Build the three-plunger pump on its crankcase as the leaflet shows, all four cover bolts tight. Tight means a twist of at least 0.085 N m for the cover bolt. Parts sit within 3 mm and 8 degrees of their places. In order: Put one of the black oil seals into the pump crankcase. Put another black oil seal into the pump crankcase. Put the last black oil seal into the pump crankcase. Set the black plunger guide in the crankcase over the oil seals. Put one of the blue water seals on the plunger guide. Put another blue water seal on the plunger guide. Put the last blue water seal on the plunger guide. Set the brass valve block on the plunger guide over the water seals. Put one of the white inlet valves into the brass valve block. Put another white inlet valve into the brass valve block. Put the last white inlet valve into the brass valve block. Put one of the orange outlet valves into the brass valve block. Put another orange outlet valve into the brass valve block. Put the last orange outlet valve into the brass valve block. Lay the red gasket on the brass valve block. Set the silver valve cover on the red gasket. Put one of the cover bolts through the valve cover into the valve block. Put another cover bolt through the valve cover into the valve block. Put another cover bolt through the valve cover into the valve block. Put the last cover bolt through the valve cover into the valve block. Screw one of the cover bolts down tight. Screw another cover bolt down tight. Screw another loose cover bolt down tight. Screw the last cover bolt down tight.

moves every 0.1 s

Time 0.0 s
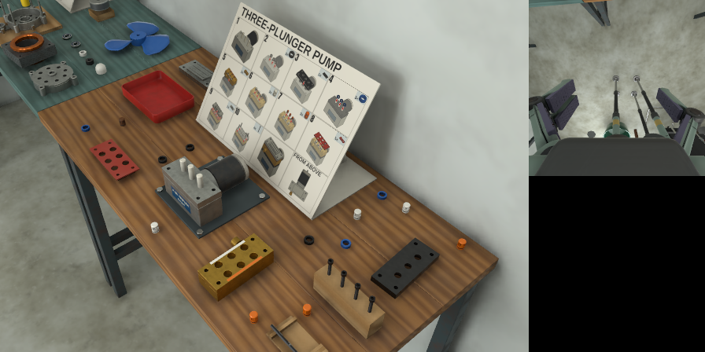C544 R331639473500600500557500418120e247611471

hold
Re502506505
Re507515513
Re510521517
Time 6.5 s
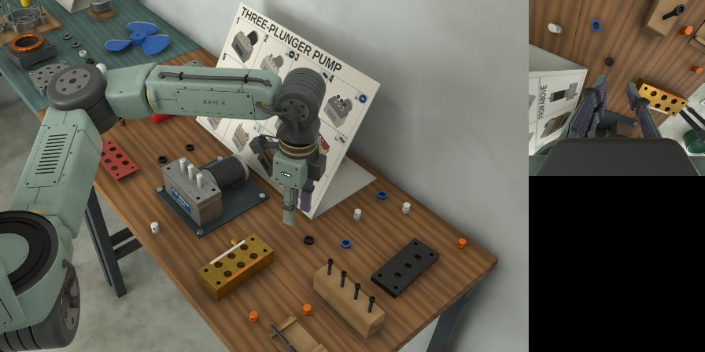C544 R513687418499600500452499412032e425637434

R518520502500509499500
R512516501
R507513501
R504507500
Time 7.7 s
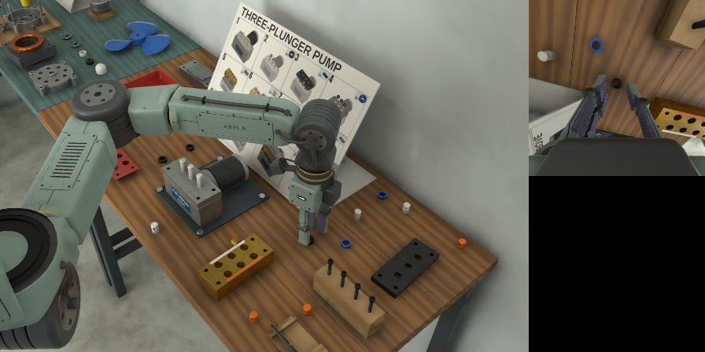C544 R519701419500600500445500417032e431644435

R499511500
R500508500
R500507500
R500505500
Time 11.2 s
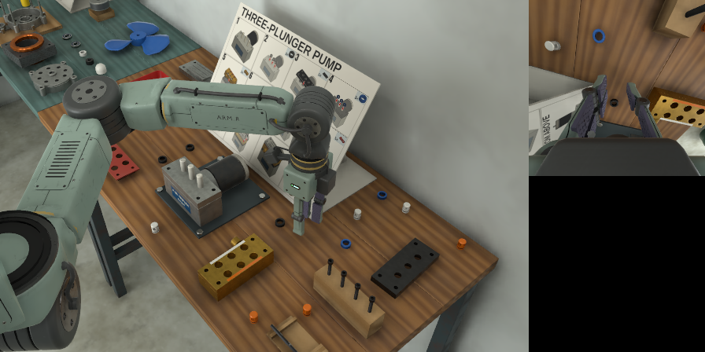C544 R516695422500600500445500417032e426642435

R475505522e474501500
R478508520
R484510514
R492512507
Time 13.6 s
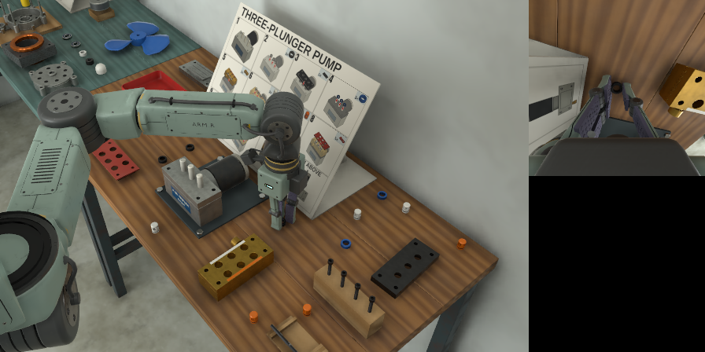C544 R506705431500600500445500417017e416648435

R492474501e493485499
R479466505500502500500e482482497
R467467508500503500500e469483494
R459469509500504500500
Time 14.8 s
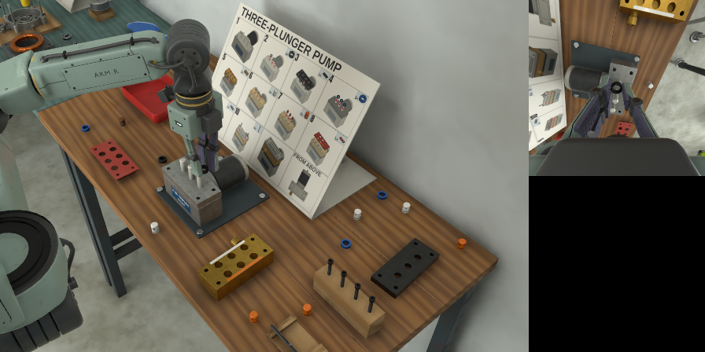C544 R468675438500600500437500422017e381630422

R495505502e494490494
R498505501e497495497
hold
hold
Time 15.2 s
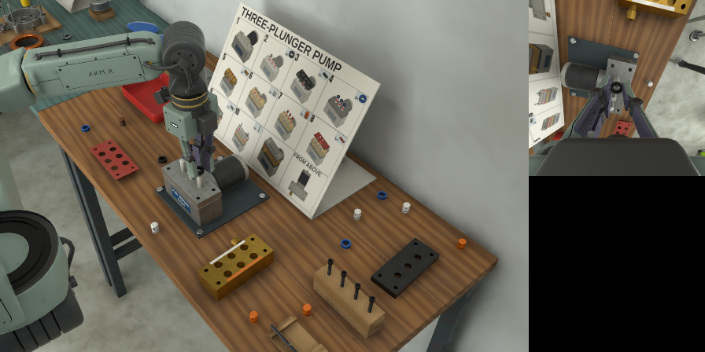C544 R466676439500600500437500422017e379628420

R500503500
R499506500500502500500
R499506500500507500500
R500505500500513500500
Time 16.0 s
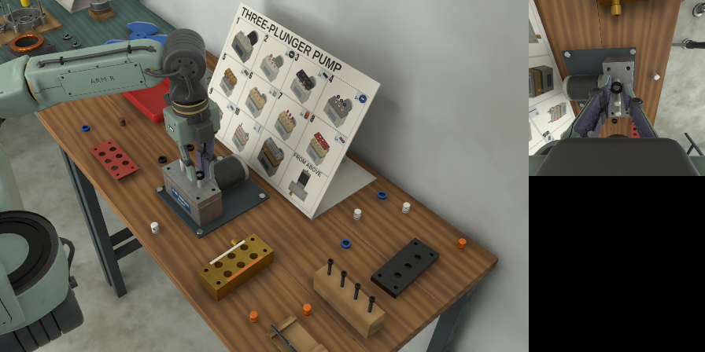C544 R466680439500600500418500443017e379632421

R500503500500510500500
R500501500
hold
hold
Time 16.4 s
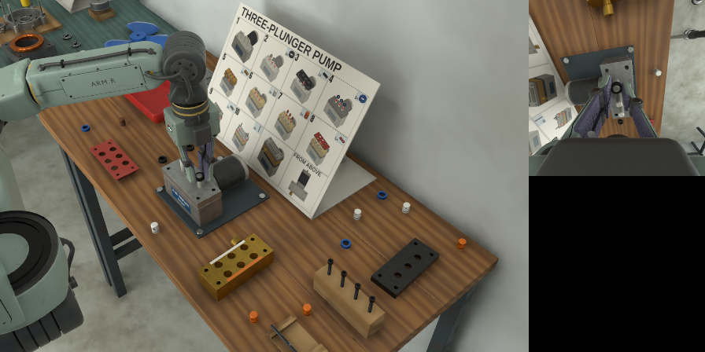C544 R466681439500600500413500451017e379633421

R500505500500493500500
R500510500500488500500
R500510500500489500500
R500508500500492500500
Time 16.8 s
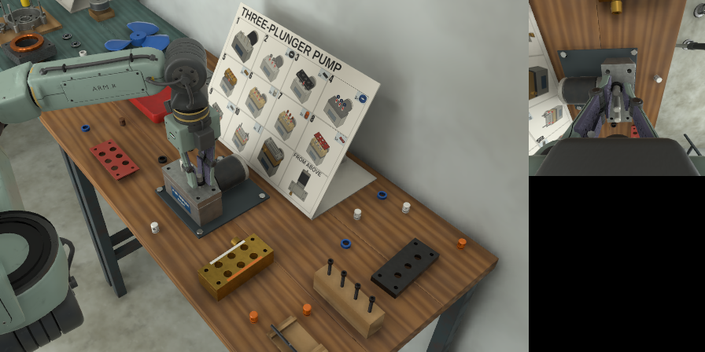C544 R466684439500600500421500439017e379634421

R500507500
R500506500
hold
hold
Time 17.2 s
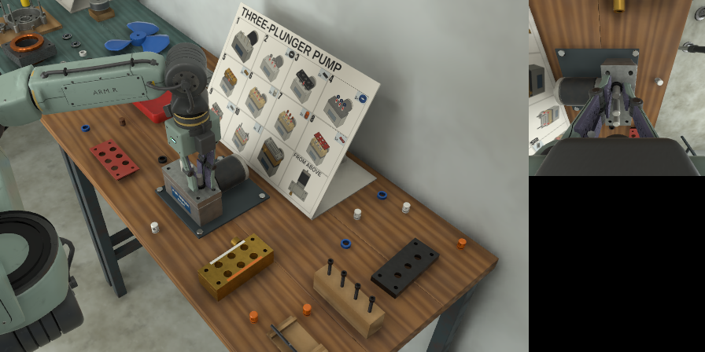C544 R466686439500600500422500437017e378635422

R500500500500500500514
R500500500500500500511
hold
hold
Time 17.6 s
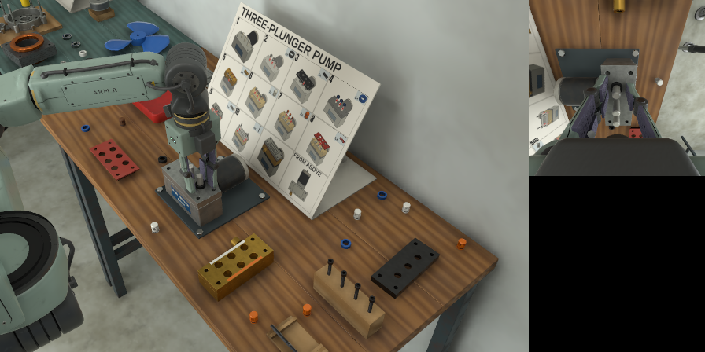C544 R466686439500600500422500437028e378635422

R500498500e499496499
R500489500e499491498
R499478502500500500503e501488498
R494472510500499500500e498487496
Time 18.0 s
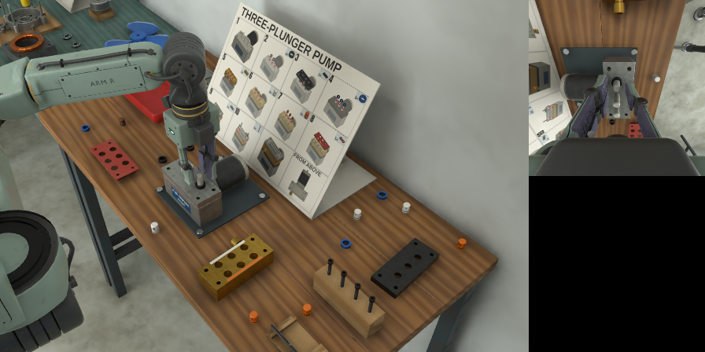C544 R466680439500600500422500437031e378632421

R488475519500498500500
R480488530500496500500
R475503537500496500500e490505495
R474512540500496500500e490509496
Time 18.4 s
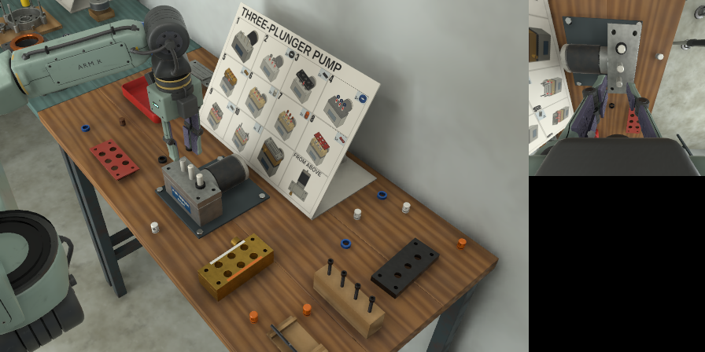C544 R457676453500600500425500433031e375631419

R474514540501495500500e492510497
R473516539501495500500e494509498
R474518538501495500500e495510499
R478519534501496501500e498511501
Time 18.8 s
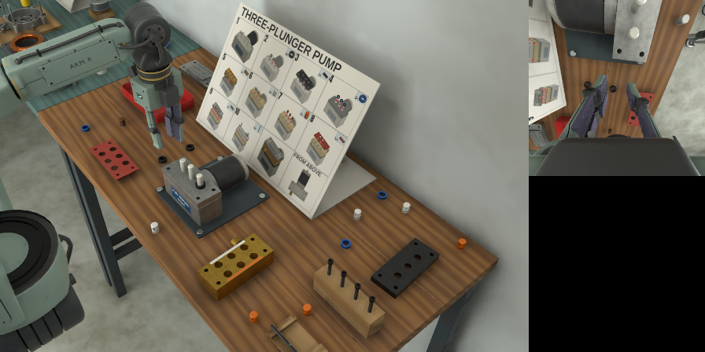C544 R446683469500600500431500428031e372635418

R481521529500496501500e499510501
R487521520
R492520513501499500500
R497516507
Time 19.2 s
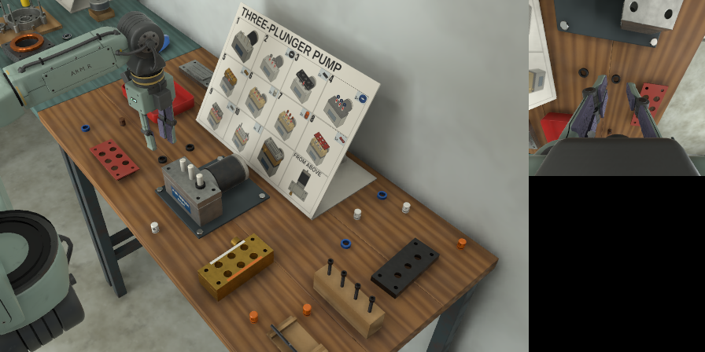C544 R440692477500600500433500426031e372640419

R498513503
R500508501
R500502500
hold
hold
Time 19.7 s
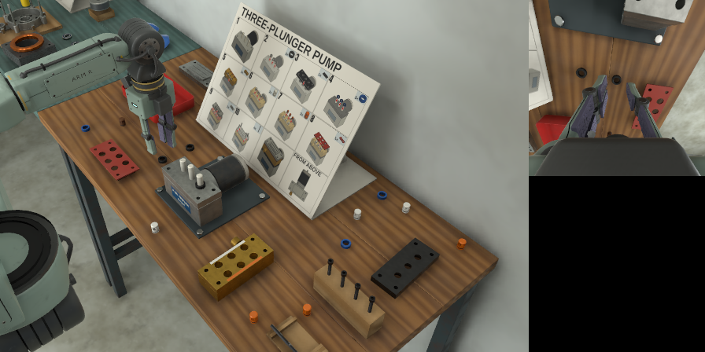C544 R440695478500600500433500426032e372642419

R500508501500499500500
R500516502
R500518501
R499515500
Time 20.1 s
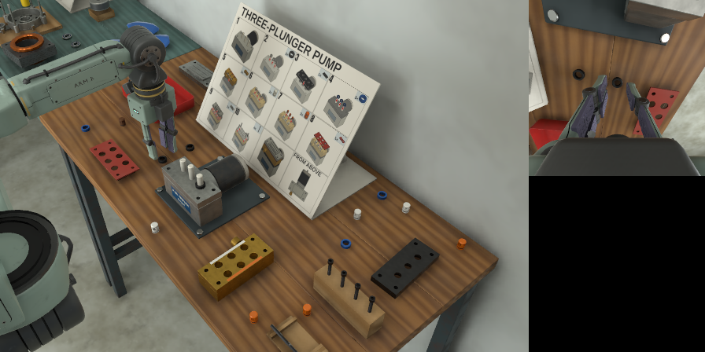C544 R440700478500600500433500426031e372645419

R499511500e498502499
R500508500
R500506500
R501505500
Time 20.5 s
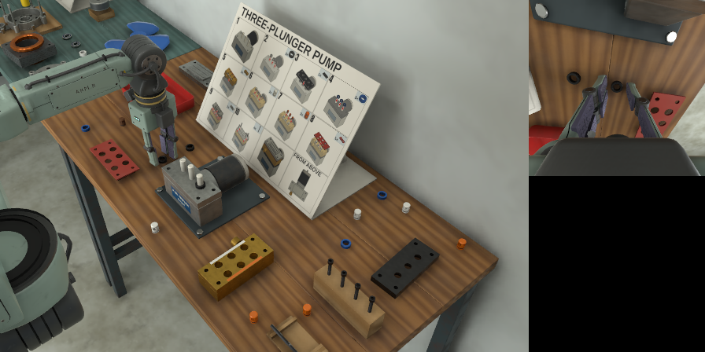C544 R440704478500600500433500426031e372646419

hold
R500501500
R500500500500500500479
hold
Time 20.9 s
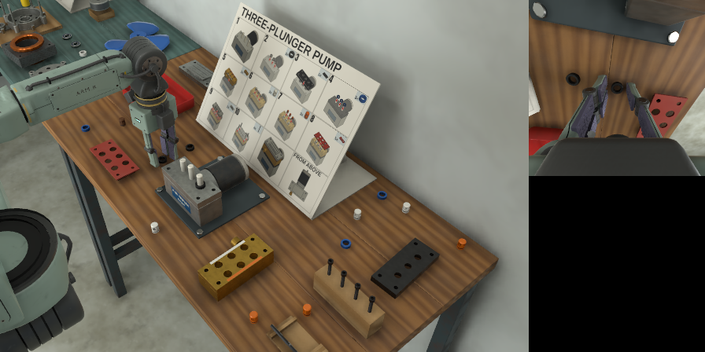C544 R440704478500600500433500426030e372647419

hold
hold
hold
hold
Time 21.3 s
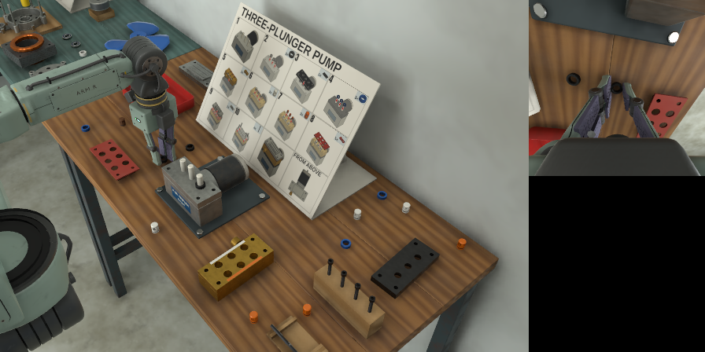C544 R440704478500600500433500426018e372647419

hold
hold
hold
hold
R500488499
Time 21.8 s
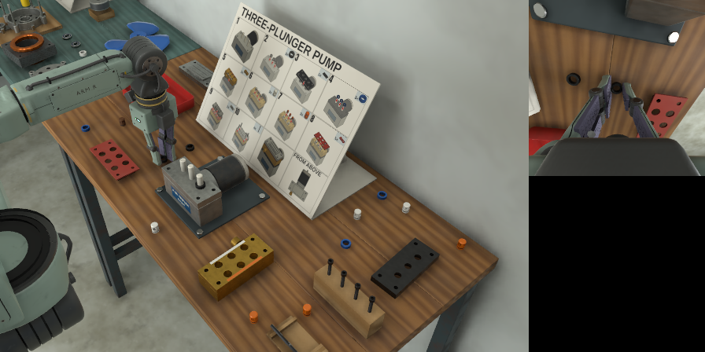C544 R440704478500600500433500426018e372647419

R501476498
R505466491
R511462483500499500500e501479498
R517464475500498500500e502478498
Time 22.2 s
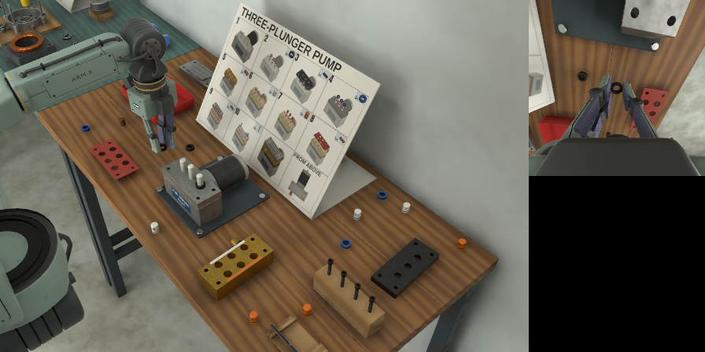C544 R443691474500600501434501425018e372640418

R521469470e503482499
R522473466499499500500e503484499
R523476464499498500500e505485500
R523480464e506487501
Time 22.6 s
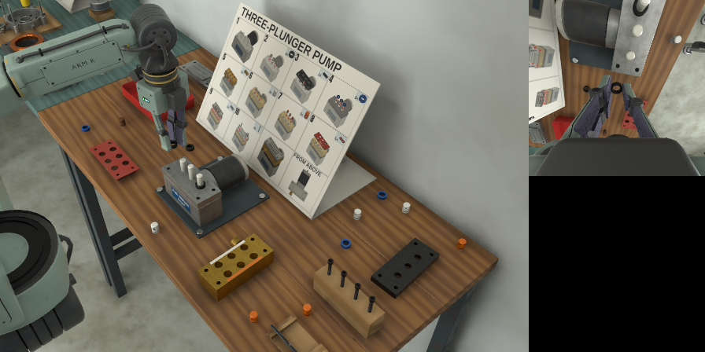C544 R452679460500600501436501424018e373633418

R521483466499499500500e508488502
R518488471499499500500e507491502
R514494477e505495502
R511501483e504498502
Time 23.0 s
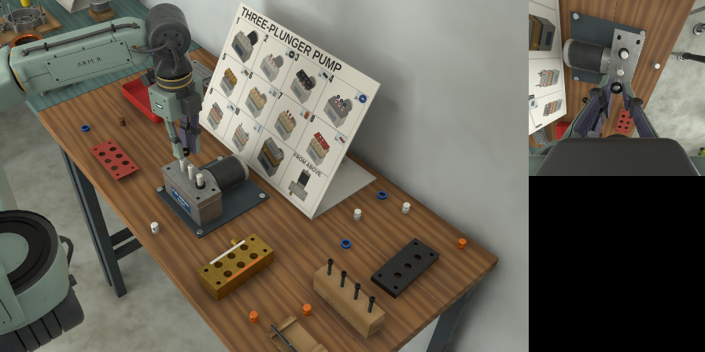C544 R460673448500600501437500423018e376629418

R507506489
R503508494
R501508498
R500505500
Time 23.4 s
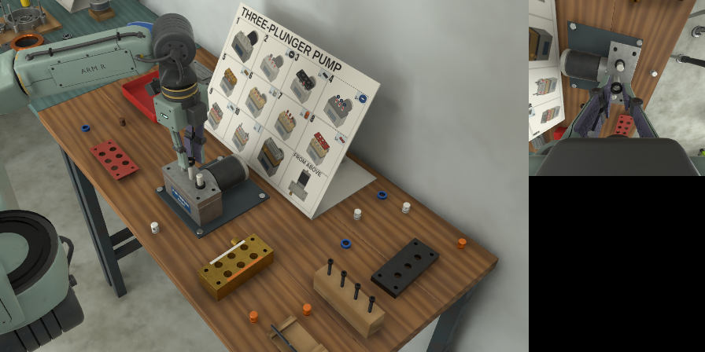C544 R462676444500600500437500423018e376630419

R500502500
hold
hold
R500501500
R501503500
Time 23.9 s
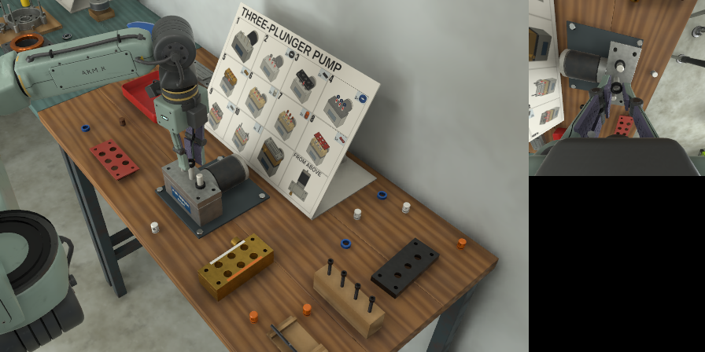C544 R462677444500600500437500423018e376630419

R501504500500506500500
R500504500500513500500
R500503500500516500500
R500505500500516500500e500505501
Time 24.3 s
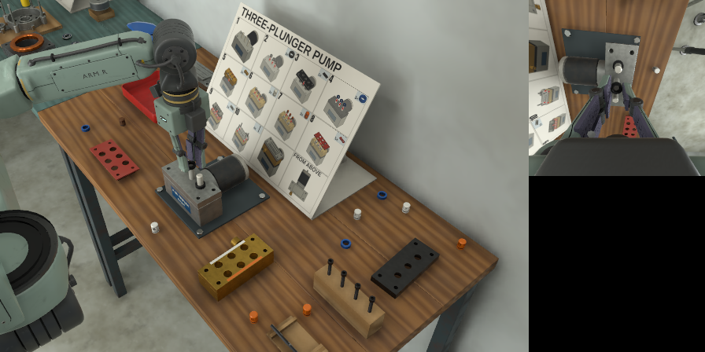C544 R462678444500600500425500434018e376633420

R500505500500516500500e499503500
R500504500500515500500
R500503500500509500500
R500501500
